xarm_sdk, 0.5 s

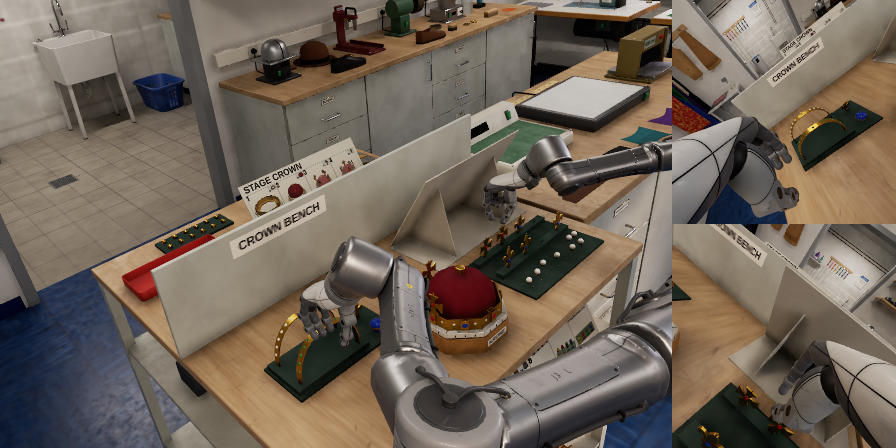R 680 -242 995, 6 2 -100, 98 17 6, 6, tips 16 35 134, 17 67 135, 7 47 80, -11 44 71. L 569 424 1101, 0 0 -100, -100 0 0, 34, tips 14 -26 134, 25 -75 135, 7 -75 135, -11 -76 131. Base. Camera -81 898 1797, 68 -53 -50, -66 -74 -11
right.set_servo_cartesian([680.3, -242.4, 995.4, 176.6, -0.7, 99.6])
right.set_gripper_position(48)
right.move_thumb(15.9, 34.8, 134.3)
right.move_index(16.8, 66.8, 135.4)
right.move_middle(7.0, 46.9, 80.0)
right.move_ring(-10.6, 43.5, 71.0)
left.set_servo_cartesian([568.5, 424.4, 1101.1, 179.9, 0.3, -89.8])
left.set_gripper_position(276)
left.move_thumb(14.4, -25.5, 134.2)
left.move_index(25.0, -75.4, 135.3)
left.move_middle(6.8, -75.3, 135.1)
left.move_ring(-11.1, -75.8, 131.3)
base.move(0.0, 0.0, 0.0)

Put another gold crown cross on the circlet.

right.set_servo_cartesian([691.4, -286.3, 975.4, 176.9, 0.0, 90.1])
right.set_gripper_position(47)
right.move_thumb(15.6, 35.0, 134.3)
right.move_index(16.7, 67.0, 135.4)
right.move_middle(6.2, 47.2, 79.8)
right.move_ring(-10.6, 43.5, 71.1)
left.set_servo_cartesian([568.7, 424.3, 1101.1, 179.9, 0.3, -89.8])
left.set_gripper_position(278)
left.move_thumb(14.7, -25.4, 134.2)
left.move_index(25.0, -76.2, 135.2)
left.move_ring(-11.0, -75.1, 131.2)
